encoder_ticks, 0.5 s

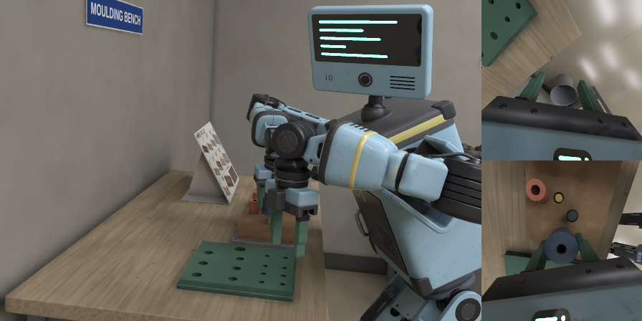R joints 134 29 -101 127 -79 90 0, 359 -123 101, 1 -20 -98, -99 -10 2, 53. L joints 150 74 -110 113 -77 98 63, 424 403 172, 0 0 -100, -43 90 0, 65. Torso joints 407. Base. Camera 645 1324 519, -13 -97 -19, -99 12 6
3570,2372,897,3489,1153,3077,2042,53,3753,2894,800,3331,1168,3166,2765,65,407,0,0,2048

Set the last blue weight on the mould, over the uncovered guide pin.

3563,2370,878,3492,1136,3062,2047,43,3752,2895,800,3332,1168,3165,2765,65,407,0,0,2048
